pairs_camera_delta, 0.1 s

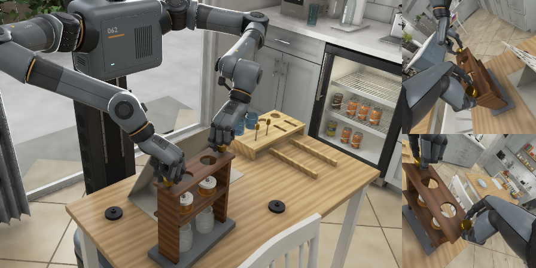R -84 116 1034, -4 86 51, 96 18 -23, 13, tips 16 26 123, 25 65 125, 6 45 64, -14 43 56. L 62 31 1192, -1 87 49, 57 -40 72, 18, tips 17 -23 123, 26 -70 125, 6 -44 75, -13 -40 67. Base. Camera 937, 3 -86 -51

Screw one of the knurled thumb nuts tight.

R: position x=+0 y=+0 z=+0 rotation rx=+0.0 ry=+0.0 rz=+0.0 grip=-13 thumb thumb_x=+3 thumb_y=+15 thumb_z=-4 index index_x=-1 index_y=-15 index_z=-5 middle middle_x=+0 middle_y=+0 middle_z=+0 ring ring_x=+0 ring_y=+0 ring_z=+0 | L: position x=+0 y=+0 z=+0 rotation rx=-0.5 ry=-12.2 rz=-6.8 grip=-1 thumb thumb_x=+0 thumb_y=+0 thumb_z=+0 index index_x=+0 index_y=+1 index_z=+0 middle middle_x=+0 middle_y=+0 middle_z=+0 ring ring_x=+0 ring_y=+0 ring_z=+0 | base forward=+0 left=+0 turn_left=+0.0
